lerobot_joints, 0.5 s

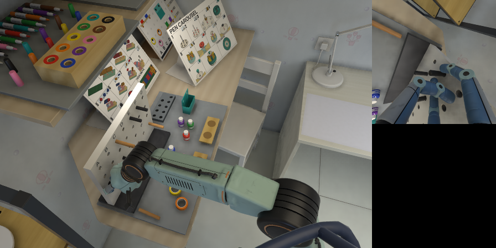R joints -6 4 88 4 46 -9, 572 75 148, 49 12 -86, 84 19 50, 32, tips 0 29 102, 19 11 147, -19 11 147. Torso joints 117. Camera 155 264 938, 36 -51 -78, -84 -53 -4
{"j1.pos": -6.3, "j2.pos": 4.2, "j3.pos": 87.6, "j4.pos": 3.6, "j5.pos": 46.2, "j6.pos": -9.0, "grip.pos": 23, "thumb_x.pos": 0.0, "thumb_y.pos": 28.6, "thumb_z.pos": 102.2, "index_x.pos": 19.1, "index_y.pos": 11.1, "index_z.pos": 147.5, "middle_x.pos": -19.1, "middle_y.pos": 11.1, "middle_z.pos": 147.3, "t1.pos": 117.2}

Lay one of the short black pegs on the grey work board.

{"j1.pos": -6.3, "j2.pos": 4.2, "j3.pos": 87.6, "j4.pos": 3.6, "j5.pos": 46.2, "j6.pos": -9.0, "grip.pos": 4, "thumb_x.pos": 0.0, "thumb_y.pos": 28.5, "thumb_z.pos": 102.3, "index_x.pos": 3.8, "index_y.pos": 2.3, "index_z.pos": 143.3, "middle_x.pos": -3.4, "middle_y.pos": 2.2, "middle_z.pos": 143.0, "t1.pos": 117.3}
